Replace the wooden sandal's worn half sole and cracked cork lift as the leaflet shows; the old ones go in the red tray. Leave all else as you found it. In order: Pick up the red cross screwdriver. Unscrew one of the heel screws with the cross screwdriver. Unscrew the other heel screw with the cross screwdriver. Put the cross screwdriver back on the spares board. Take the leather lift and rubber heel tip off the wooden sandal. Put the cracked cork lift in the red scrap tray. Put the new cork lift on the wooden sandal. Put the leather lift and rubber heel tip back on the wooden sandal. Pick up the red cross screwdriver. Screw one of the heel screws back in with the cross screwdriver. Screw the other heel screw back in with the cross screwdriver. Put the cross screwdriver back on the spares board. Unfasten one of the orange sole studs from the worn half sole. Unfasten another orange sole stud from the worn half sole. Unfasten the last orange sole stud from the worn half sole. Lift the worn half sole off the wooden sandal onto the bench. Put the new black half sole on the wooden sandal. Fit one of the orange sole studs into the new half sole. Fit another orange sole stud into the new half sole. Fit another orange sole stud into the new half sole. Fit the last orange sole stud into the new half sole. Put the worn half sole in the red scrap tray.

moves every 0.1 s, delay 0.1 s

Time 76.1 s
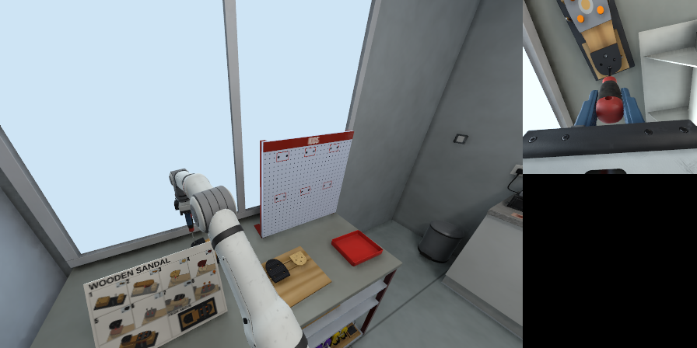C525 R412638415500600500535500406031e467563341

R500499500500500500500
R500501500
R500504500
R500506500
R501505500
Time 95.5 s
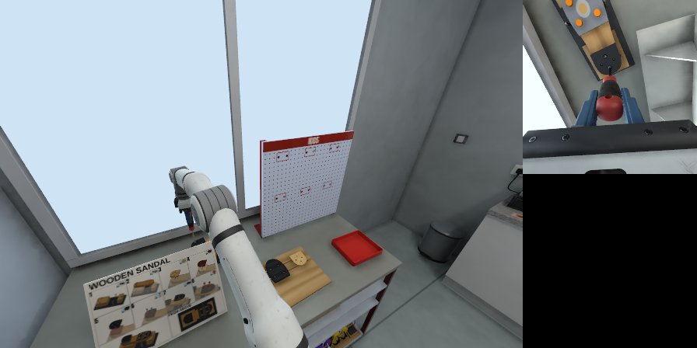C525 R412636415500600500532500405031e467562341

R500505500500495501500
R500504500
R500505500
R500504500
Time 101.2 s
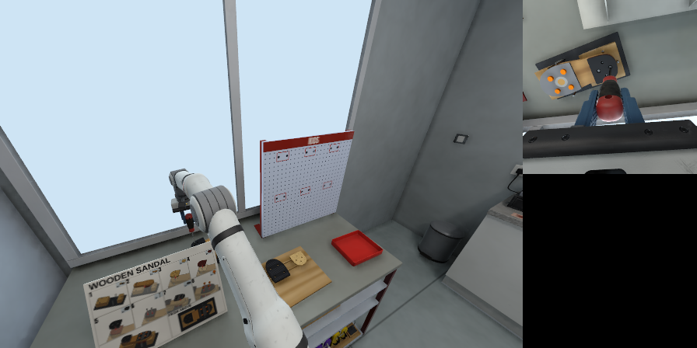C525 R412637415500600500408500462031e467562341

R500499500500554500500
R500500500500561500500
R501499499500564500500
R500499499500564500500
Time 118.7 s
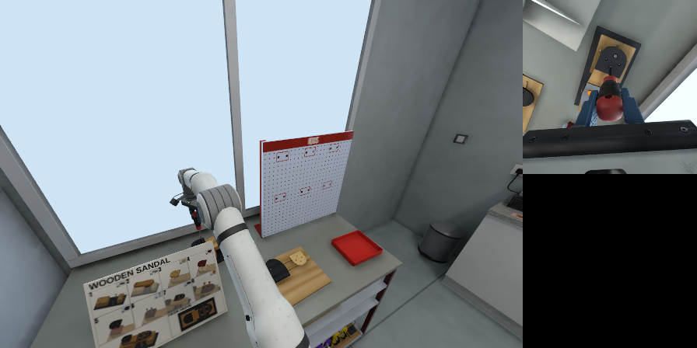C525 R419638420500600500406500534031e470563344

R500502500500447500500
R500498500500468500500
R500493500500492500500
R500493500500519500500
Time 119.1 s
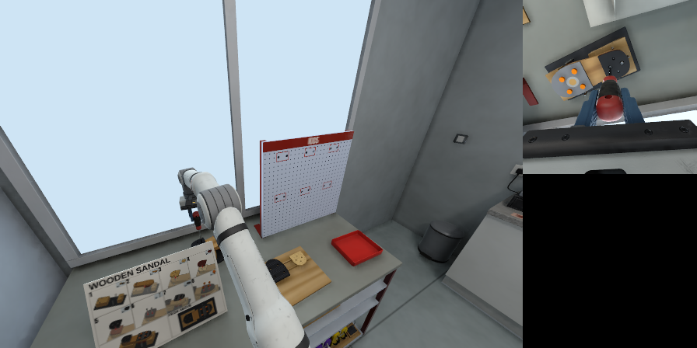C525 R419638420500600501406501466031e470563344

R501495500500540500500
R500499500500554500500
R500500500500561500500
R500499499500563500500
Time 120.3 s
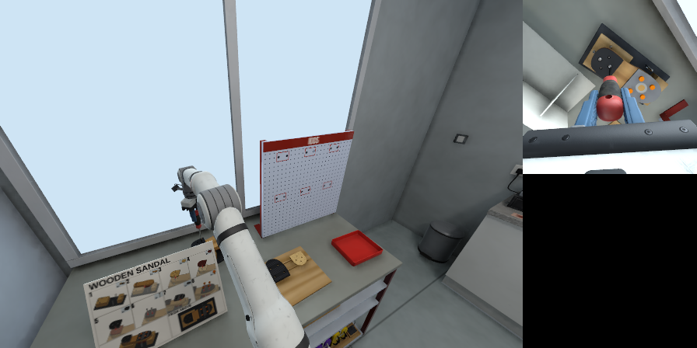C525 R419637420501600500532500595031e470563344

R501500500500565501500
R500499500499564500500
R500499500499564500500
R500499500500564500500
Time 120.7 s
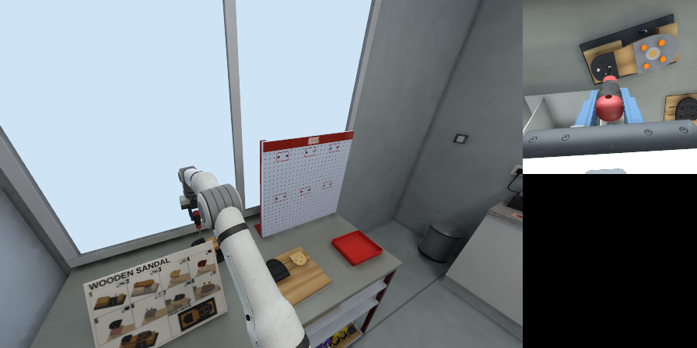C525 R419637420500600499594500534031e470563344

R500500499500565500500
R500499499500565501500
R500499500500564501500
R501499501500559500500
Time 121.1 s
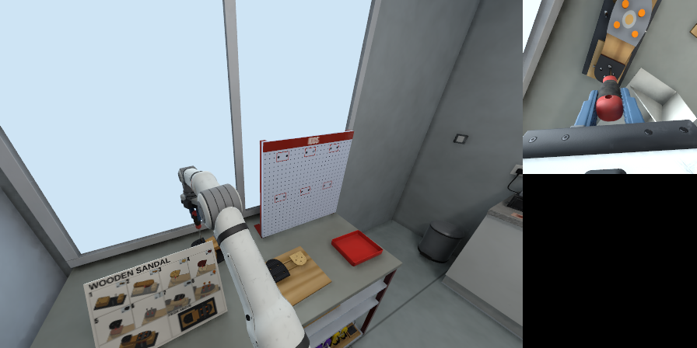C525 R419637419499600499585500447031e470562344

R500500500500551500500
R500503500500532500500
R500505499
R500505500
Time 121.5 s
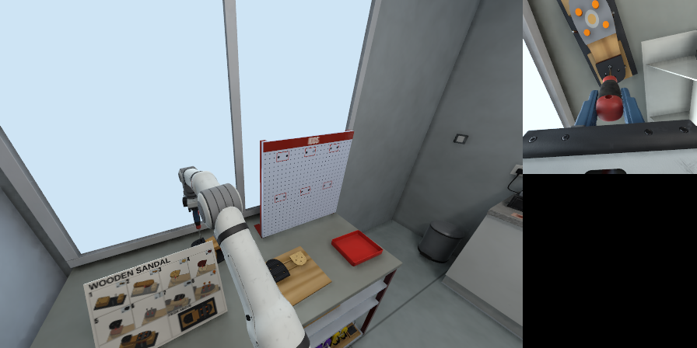C525 R419637420499600500532500405031e471562343

R500504500
R500503499500500500500
hold
hold
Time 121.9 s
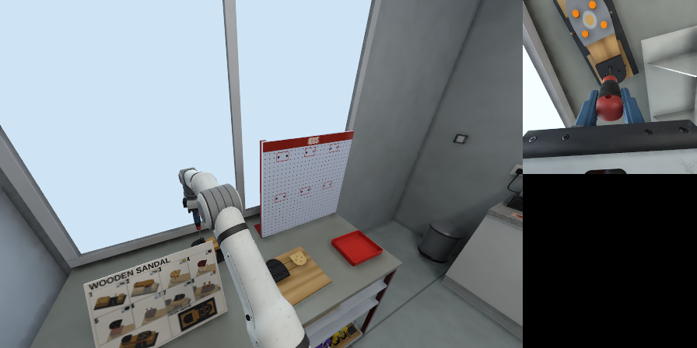C525 R419638420499600500531501405031e470562344

hold
R500502500500479500500
R500502500500458500500
R500502500500443500500
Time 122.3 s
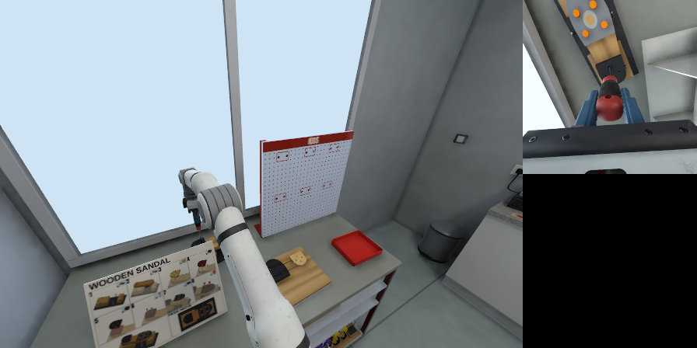C525 R419638420499600501539501408031e470562344

R500502500500438500500
R500502500500435500500
R500502500500434500500
R500502500500434500500
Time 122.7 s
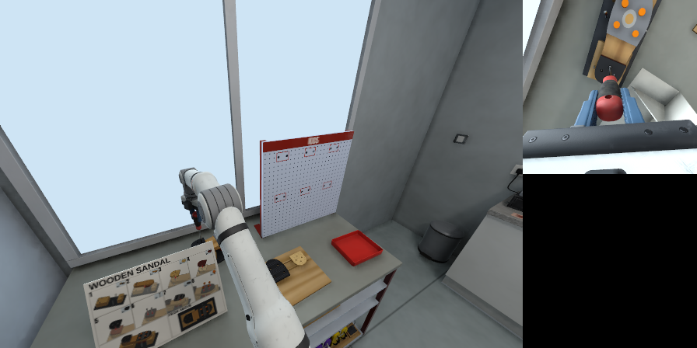C525 R419638420499600500594501466031e470563344

R500502500501435500500
R500502500501435500500
R500502500500435499500
R500502500500435499500
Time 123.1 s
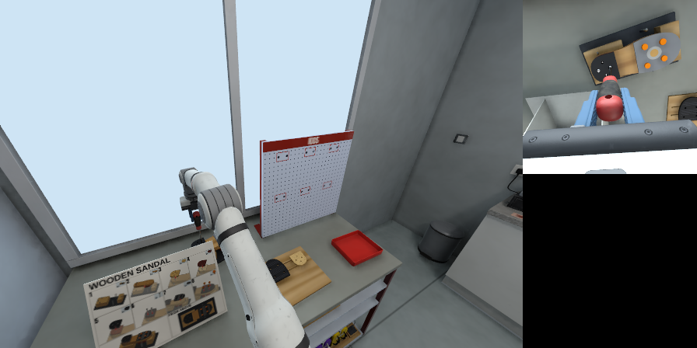C525 R419638420499600499585501552031e470563344

R500502500500434500500
R501502500501434500500
R501502500501435500500
R500502500501435499500
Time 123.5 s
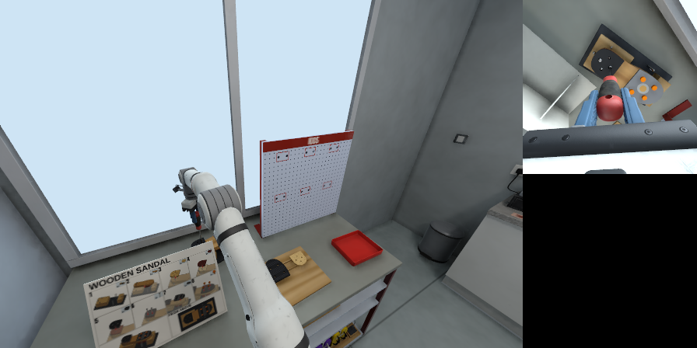C525 R419638420500600499512501599031e470563344

R500502500500435499500
R500502500500435499500
R501502500500435500500
R501502500500434500500
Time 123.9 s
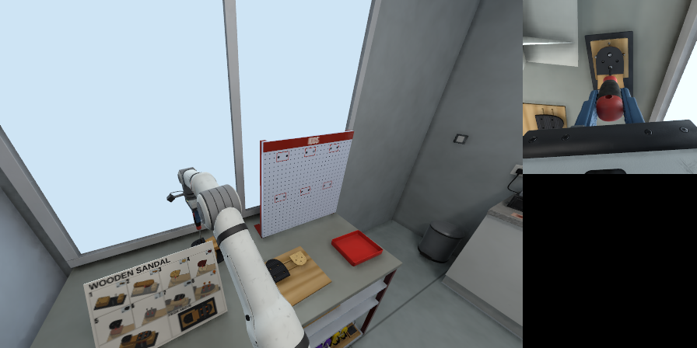C525 R419638420501600500430501572031e470563344

R500502500500435500500
R500502500500439499500
R500502500500447499500
R500498500500468500500
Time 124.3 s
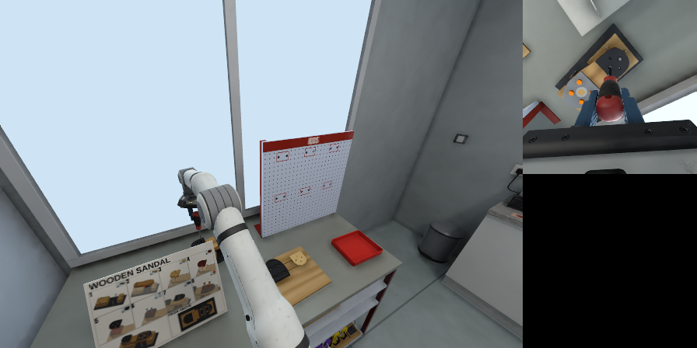C525 R419638420500600501400501492031e470563344

R501494500500492500500
R501493500500520500500
R501495500500540500500
R500498500500554500500
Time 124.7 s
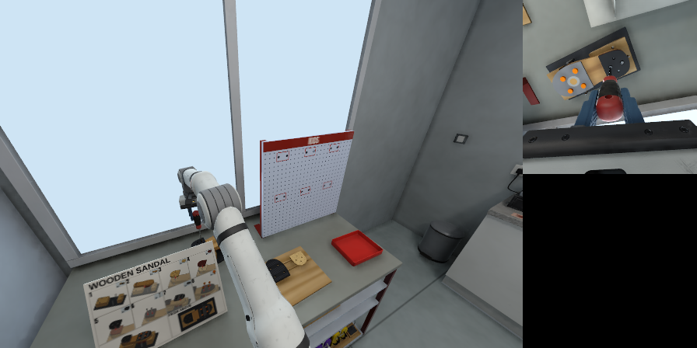C525 R419637420501600501403501475031e470562343

R500500500500560500500
R500499499500564500500
R500499499500564500500
R500499500500564500500
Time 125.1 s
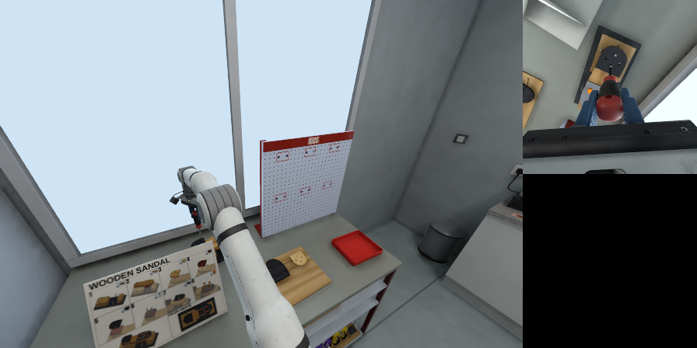C525 R419637420501600500415501552031e470563344

R500500500500564500500
R500500500500565500500
R500500499500565501500
R500500499500564501500
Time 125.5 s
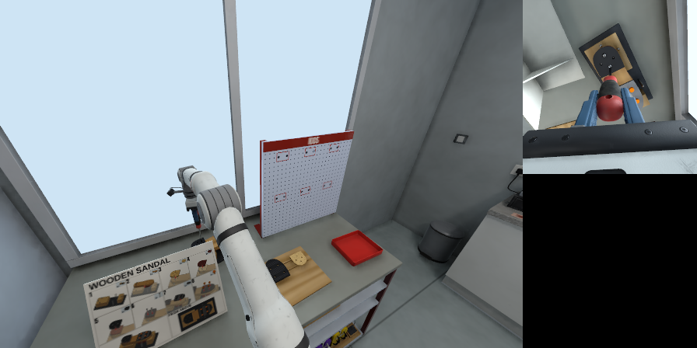C525 R419636420501600500488500599031e470563344

R501499499500564500500
R500499500499564500500
R500499500499565501500
R500500500500565501500
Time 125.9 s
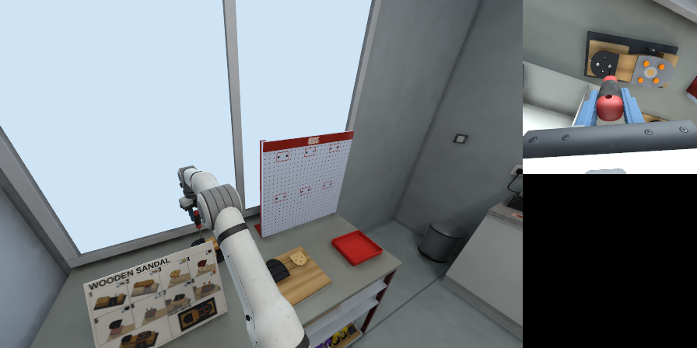C525 R419636420500600499570500572031e470563344

R500499500500564500500
R500499500500564500500
R500499500500564500500
R500500500500565500500
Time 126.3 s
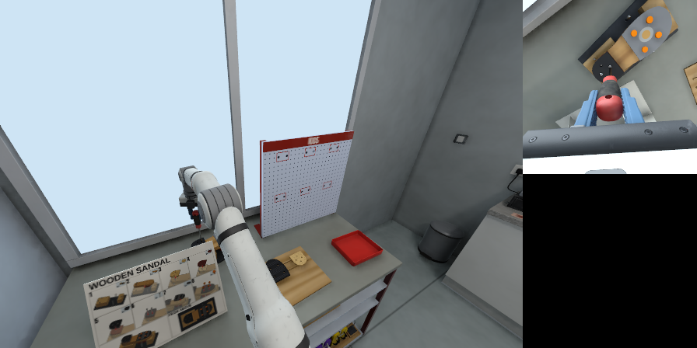C525 R419637420499600500600501490031e471562344

R500499500500564501500
R500500500500559501500
R501499500500551500500
R500502499500532500500
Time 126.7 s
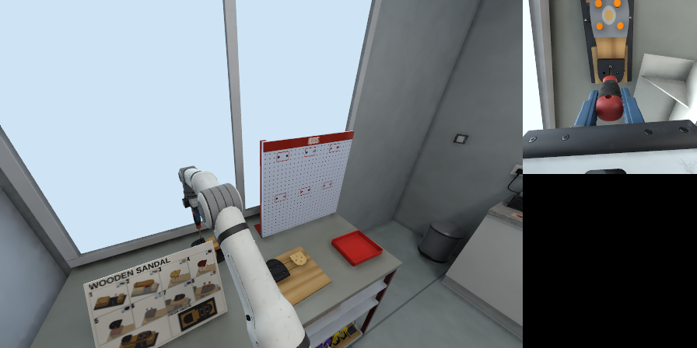C525 R419637420499600500556501417031e471562343

R499505499500513500500
R500506499
R501505500500500500500
hold
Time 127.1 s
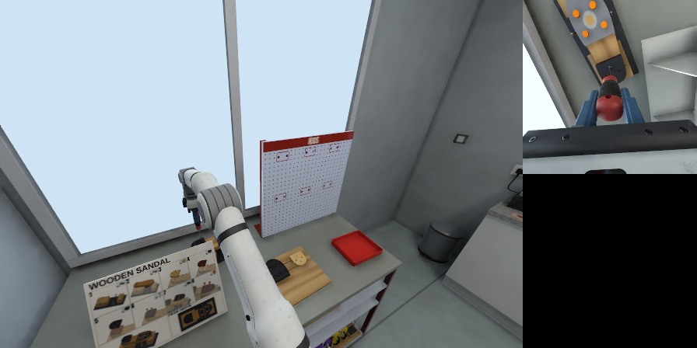C525 R419638420499600501531501405031e470562343

hold
hold
R500502500500479500500
R500502500500458500500
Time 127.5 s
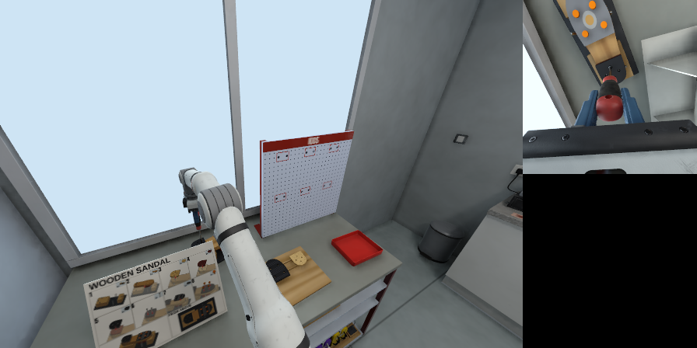C525 R419638420499600501532501405031e470562344

R500502500500443499500
R500502500500438499500
R500502500500435500500
R500502500500435500500
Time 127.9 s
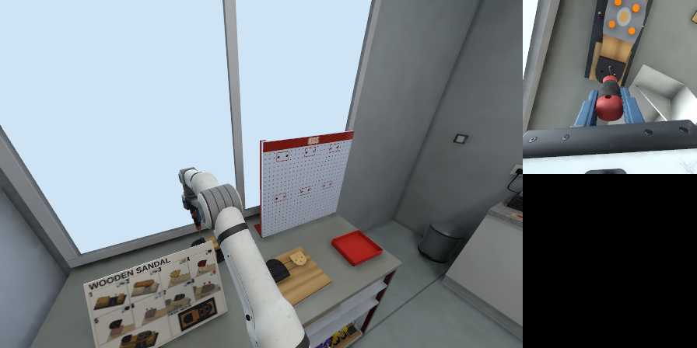C525 R419638420499600500590501455031e470562344

R500502500500435500500
R500502499501434499500
R500502499501434500500
R500502500500434500500
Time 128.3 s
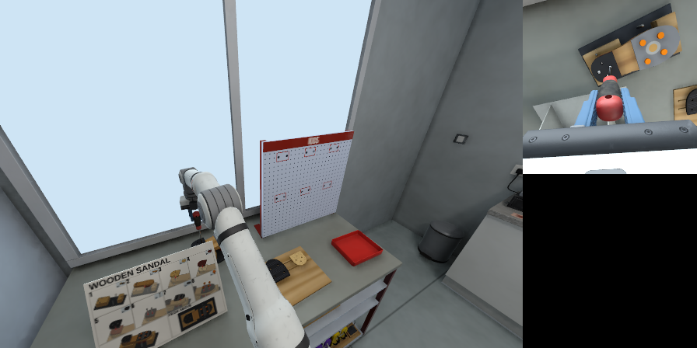C525 R419638420499600500590501543031e470563344

R500502501500435499500
R500502500500435499500
R501502500501435500500
R501502500500435500500
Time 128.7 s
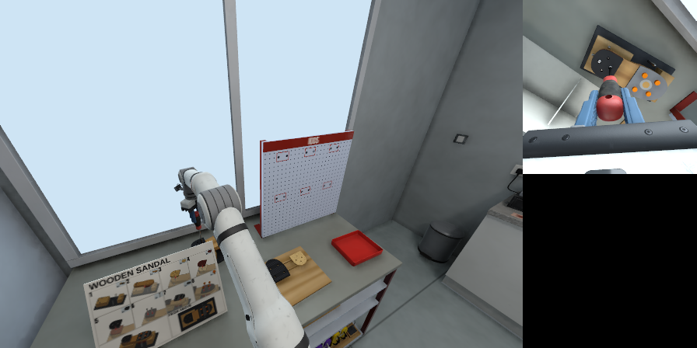C525 R419638420500600499523501597031e470563344

R500502500500435499500
R500502500501434499500
R500502500501434500500
R501502501500435500500
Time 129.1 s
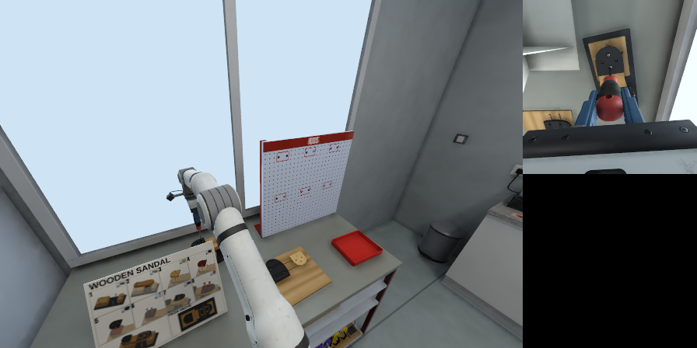C525 R419638420501600500438500579031e470563344

R500502501500435499500
R500502500500435499500
R500502500501439500500
R501502500500446500500
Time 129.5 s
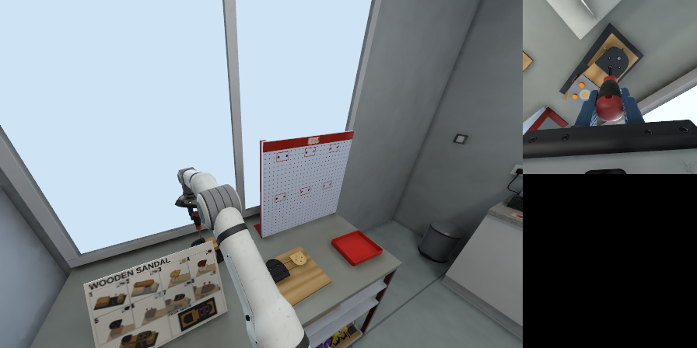C525 R419638420501600501400501501031e470563344

R500498500500468500500
R500493500500493500500
R500493500500520500500
R501495500500539500500
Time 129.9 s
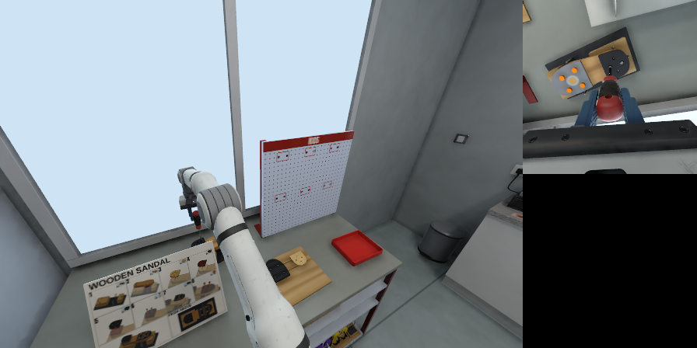C525 R419637420500600501405501469031e470562343

R501499500500554500500
R500500500500561500500
R500499499500564500500
R500499500500564500500
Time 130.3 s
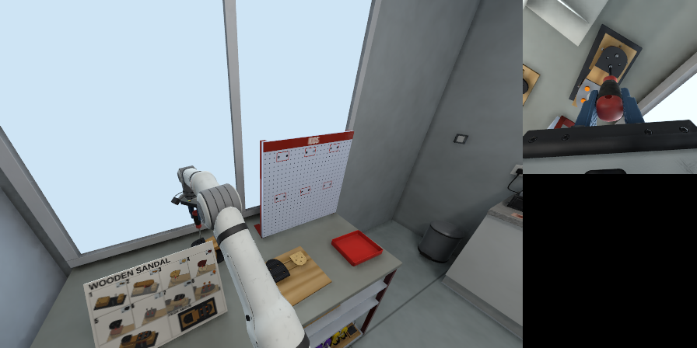C525 R419636420501600500410501543031e470562343

R500500500500564500500
R500500500500564500500
R500499499500564500500
R500499499499564501500
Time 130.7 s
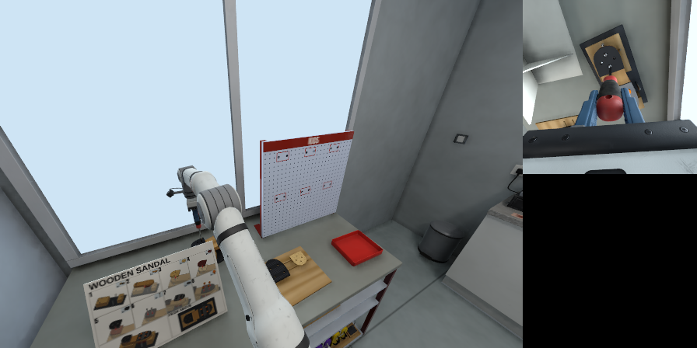C525 R419636420501600500477500597031e470563344

R500500499499565501500
R501500500500565500500
R500500500500564500500
R500499499500564500500
